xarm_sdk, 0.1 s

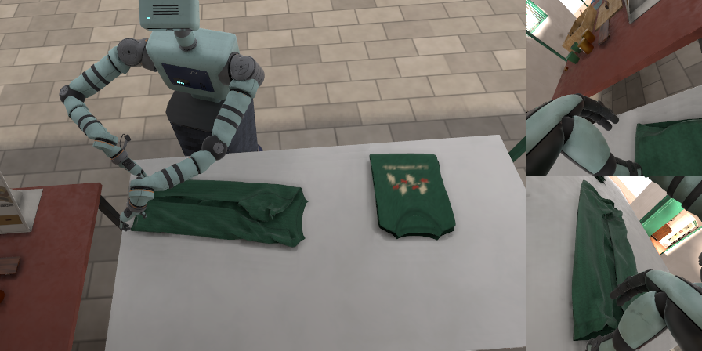R 472 -109 61, 2 6 -100, 41 91 6, 56, tips 12 5 105, 18 74 105, 3 74 105. L 652 -45 73, -5 4 -100, -76 65 6, 56, tips 13 -5 104, 18 -73 105, 3 -74 105. Base. Camera 994 593 1284, -47 -17 -87, -28 96 -4
right.set_servo_cartesian([472.2, -108.6, 61.2, 176.6, -0.2, 156.0])
right.set_gripper_position(595)
right.move_thumb(12.3, 4.7, 104.6)
right.move_index(17.8, 73.5, 105.2)
right.move_middle(3.2, 74.0, 105.4)
left.set_servo_cartesian([651.8, -45.0, 72.8, 176.4, -0.2, -130.6])
left.set_gripper_position(592)
left.move_thumb(12.6, -4.8, 104.3)
left.move_index(18.0, -73.4, 105.5)
left.move_middle(3.0, -73.8, 105.5)
base.move(0.0, 0.0, 0.0)

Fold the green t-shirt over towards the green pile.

right.set_servo_cartesian([467.3, -110.1, 57.6, 175.9, -0.2, 153.0])
right.set_gripper_position(597)
right.move_thumb(12.4, 4.7, 104.6)
right.move_index(17.7, 74.2, 105.1)
right.move_middle(3.3, 74.2, 105.4)
left.set_servo_cartesian([657.0, -68.4, 58.7, 175.9, 0.1, -129.6])
left.set_gripper_position(590)
left.move_thumb(12.6, -4.7, 104.3)
left.move_index(18.0, -73.2, 105.4)
left.move_middle(3.0, -73.9, 105.5)
base.move(0.2, -0.1, 0.0)
